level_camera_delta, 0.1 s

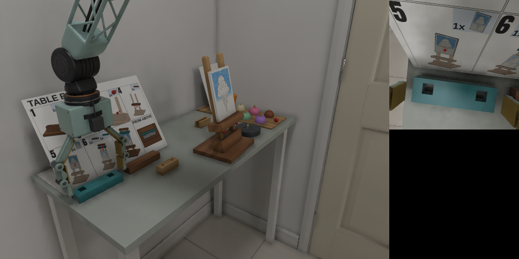R -297 449 706, 0 100 0, 64 0 76, 164. Camera 486, -1 39 92, 100 2 0

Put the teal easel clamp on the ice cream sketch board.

R500513500500500500500
